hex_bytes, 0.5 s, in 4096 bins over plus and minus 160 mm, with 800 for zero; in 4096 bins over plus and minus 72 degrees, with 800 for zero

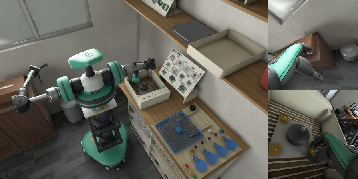R 28 1462 1375, 0 100 1, -2 1 -100, 23, tips 15 26 125, 24 63 126, 6 64 126, -10 40 66, -21 39 60. L -849 1175 1172, 0 100 0, 78 0 -63, 96, tips 15 12 123, 21 -106 124, 4 -106 125, -13 -107 122, -28 -104 102. Base. Camera 2271, 0 74 67, 100 1 0

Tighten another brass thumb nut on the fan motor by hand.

8018137FC8007FFE40FC382A99A7637E57577B57F57647A68018007C680E7FF7C8800800800800800800000800800800800800800800800800800800800800800800800800800
